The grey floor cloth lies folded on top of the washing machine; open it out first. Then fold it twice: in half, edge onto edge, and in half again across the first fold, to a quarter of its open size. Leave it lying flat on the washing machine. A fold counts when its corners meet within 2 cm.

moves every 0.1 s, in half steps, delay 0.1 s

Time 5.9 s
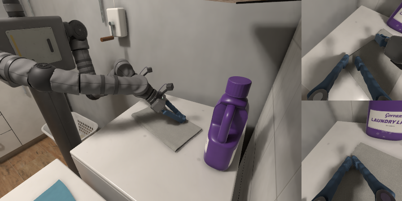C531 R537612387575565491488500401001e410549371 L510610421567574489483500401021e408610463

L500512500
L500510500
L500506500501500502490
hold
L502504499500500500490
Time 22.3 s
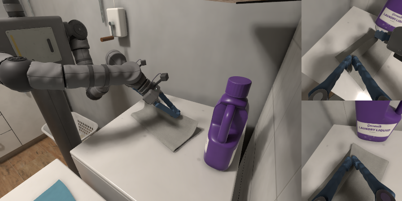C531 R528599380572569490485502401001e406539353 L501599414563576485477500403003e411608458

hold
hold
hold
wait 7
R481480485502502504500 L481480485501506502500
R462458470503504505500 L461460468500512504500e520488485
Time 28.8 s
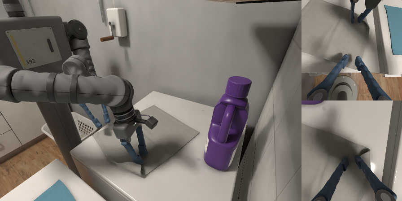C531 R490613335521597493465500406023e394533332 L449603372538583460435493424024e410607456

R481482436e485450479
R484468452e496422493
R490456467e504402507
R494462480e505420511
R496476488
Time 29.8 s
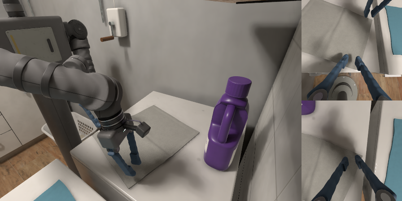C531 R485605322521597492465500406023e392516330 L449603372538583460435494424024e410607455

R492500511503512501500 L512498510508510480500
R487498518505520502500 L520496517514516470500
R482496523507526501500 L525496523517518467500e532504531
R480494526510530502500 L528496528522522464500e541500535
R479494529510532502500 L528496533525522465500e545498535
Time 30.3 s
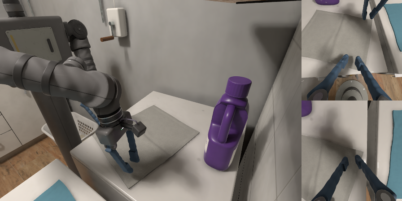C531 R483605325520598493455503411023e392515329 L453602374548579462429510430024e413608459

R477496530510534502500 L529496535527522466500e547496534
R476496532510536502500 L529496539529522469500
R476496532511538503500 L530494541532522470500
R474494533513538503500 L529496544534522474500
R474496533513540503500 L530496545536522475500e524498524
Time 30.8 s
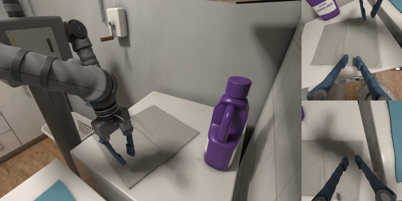C531 R479604331517598495434508425023e389511327 L458601382560573469425539448024e422607466

R474496536513542503500 L529496548538522478500e499504516
R472496537513544503500 L530496550539520480500e475512508
R473496539513544503500 L531498552541520483500e458516501
R473496539514544502500 L533500551542518485500e445518494
R471498540515544503500 L535500550544520489500e439516486
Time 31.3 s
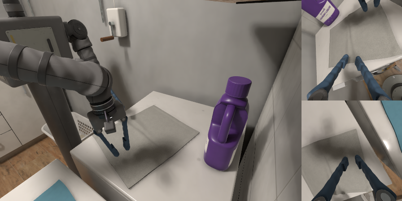C531 R473603338515599499415512449023e387508326 L465600392567571478426561473024e422608469

R470498538515546503500 L534500548545520491500e432514477
R469500541513546504500 L535502547546520494500e429510467
R469500541513546503500 L538502543546518497500e432504459
R469500541513546503500 L539504541546518501500
R469500541514546502500 L542504537545520504500e481492463
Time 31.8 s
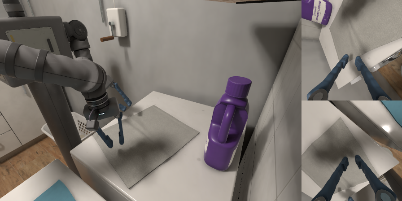C531 R467603346514599503403514481023e384506323 L472601401568573491427568504024e409611465

R469502541514546502500 L541504533546522506500e501488466
R470504542515544503500 L544504529545522508500e516486469
R469504541513544504500 L544506525541522510500e523484470
R469504541513544503500 L546506524540522513500e528482472
R469504541513544503500 L545506522540524516500e531482473
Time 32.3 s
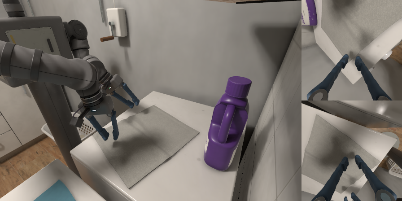C531 R461603355514599508402513514023e381505321 L481602408563578504426558535024e408609458

R471504540513544503500 L544506520540526516500e531480473
R470504538513542503500 L544506520538526517500e531480473
R470506538513542503500 L544506520536528518500e529480474
R470506538513542503500 L543508518535528520500e523478470
R473506539513542503500 L542508521533530521500e522480473
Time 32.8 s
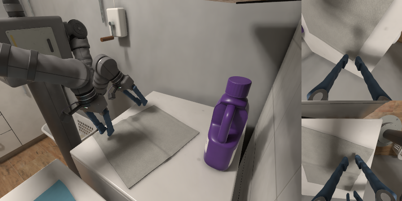C531 R455604363516598512410509544023e378505319 L490603412555582515430536562024e414605452

R472506537513542503500 L540508522533530521500e519478472
R472508537513540503500 L539508523531532520500e516480474
R472508537513540503500 L537508524529532521500e514480475
R476506532512536501500 L532508524525528519500e517484485
R481504528510530502500 L527506522522524516500e518488491
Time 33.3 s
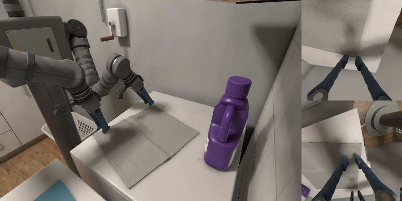C531 R449606370518597515427503568023e376506317 L498605416546586523442510581024e418600446

R487504518507520501500 L519504515514516509500e513494498
Le506498499
L504500503503504501500
hold
hold
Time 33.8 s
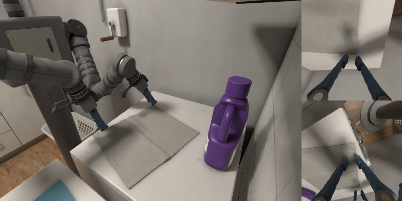C531 R447606373520597517435500576023e375507316 L501605419543586526449500586024e420599444

hold
R499518498 L497520499e497508513
R500536496 L495538498e493514522
R500542496 L495544498e495516525
R501536497 L496536497
R500526500 L499526498
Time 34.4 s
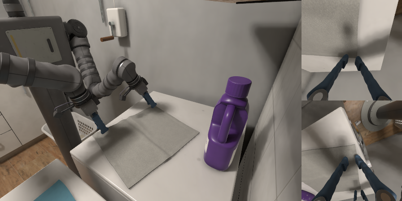C531 R447611373520597517435500576023e376509316 L501610419543586526449500586024e420600447

R500516500500500500489 L500518500500500500488
R500508500
R500504500500502500490 L500504500500502500490
R500504500 L500504500500500500490
R500504500500500500494 L500504500500500500494
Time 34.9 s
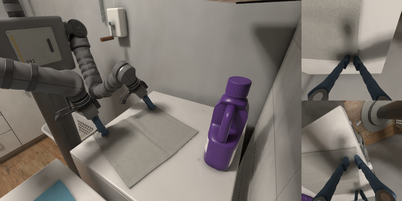C531 R447614373520597517435500576012e376511316 L500613418544586526449500586012e420602449

R498504501500500500494 L500504500500500500494
R500506500500500500494 L500504500500500500493
hold
L500502500501500502495
R500504500500500500495
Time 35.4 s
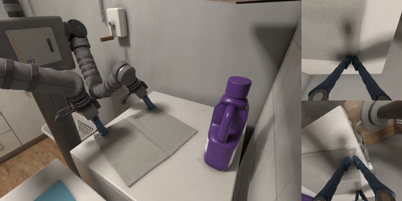C531 R447614373520597517436500576004e377511316 L500614418544586526449500586004e420602450

hold
hold
hold
hold
hold
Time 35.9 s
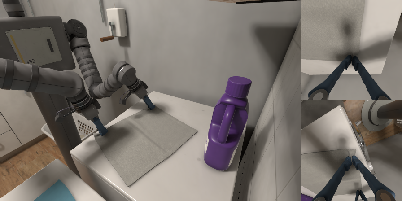C531 R447614373520597517436500576002e377511316 L500614418543586526450499586002e420602449

hold
R511476487 L513476486496500497500
R524448472 L526446471492498497500
R541420452 L542420454489498497500
R552408440 L552408440487498497500
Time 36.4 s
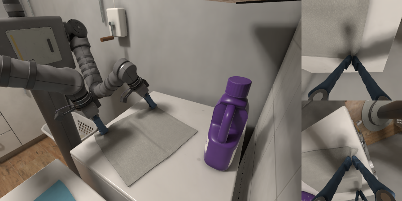C531 R449610370520597517436500576002e376510316 L503609416544587524449502586002e421600447

R562410428 L562410428487498496500
R572420421501500497500 L571418419486498494500e586426471
R578440411 L576436412485500492500
R584460405 L582458406485500492500
R585490403 L586488404482498491500
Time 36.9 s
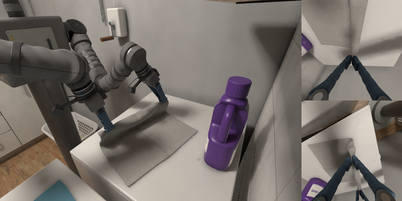C531 R463594354521596517435500576002e374505316 L516593400546587518448510585002e435585437

R585516403 L584516405482498491500
R576540412498500496500 L576538412482500491500
R563550425 L564548422482500491500
R542540449498500496500 L542540447
hold
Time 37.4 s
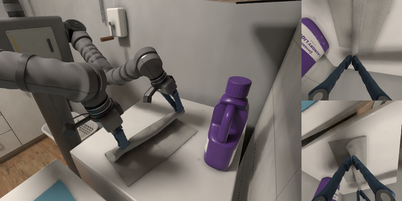C531 R478598337521596518435500576002e383513321 L532597383549586511447520582002e445571432

R509508491
hold
hold
hold
hold
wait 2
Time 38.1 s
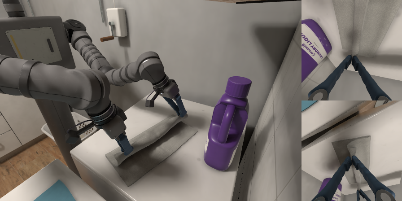C531 R480600335522596517435501576002e385516322 L533599381551586508447524582002e445571431

hold
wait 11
L499500498
hold
hold
hold
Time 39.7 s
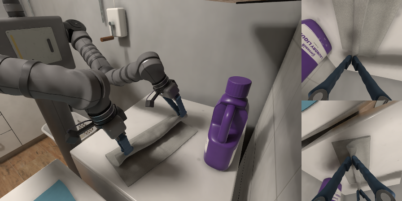C531 R480600335522596517435501576002e385516322 L533599381551586508447524582002e445571431

hold
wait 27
R508514489 L508514489497500499500
R518528477 L517528480496500497500
R526544467 L523544470495500498500
R528552463 L526552467494500496500
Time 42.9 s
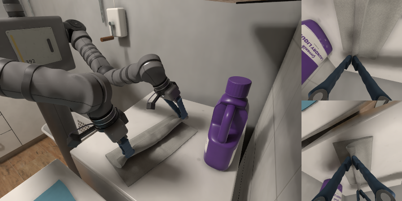C531 R481603333522596518435501576002e386518323 L535602379551586507447525581002e445570431

R526552467 L524548468493500495500
R521544471499500498518 L519542472493500495518
R513528482 L511528483
R506512490499502498500 L506512490
hold
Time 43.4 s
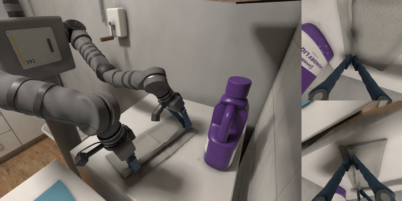C531 R486611327522596518435501576005e392527329 L539610373553585505448528580002e445566429

hold
L500500500
hold
hold
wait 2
R500490500 L500490500
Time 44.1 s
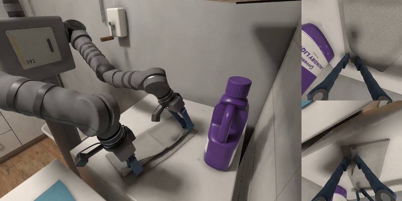C531 R486611327522596517436501577020e392527328 L539610373553584504448529580020e445566429

R500482500500498500500 L500478500
R500478500496490500500 L503460501493502499500
R500480500489480501500 L505446506485504497500e499524516
R498482501483470502500 L514438518477504494500e498538528
R496482500479464502504 L522432529471506492514e500544536
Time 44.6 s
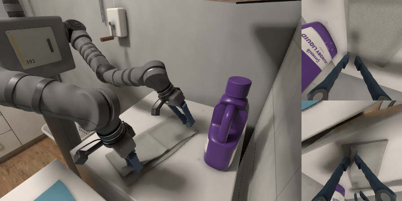C531 R486608326521596516431504572020e392525328 L539604373554584499449534579020e445567429

R494482501477460503500 L529434539469506491500
R492482502477458503500 L535436547469506491530
R490482503477456503500 L538440552469504491500
R488484504477456503505 L542442555469504491500
R486486503477458503500 L536450549471504492500
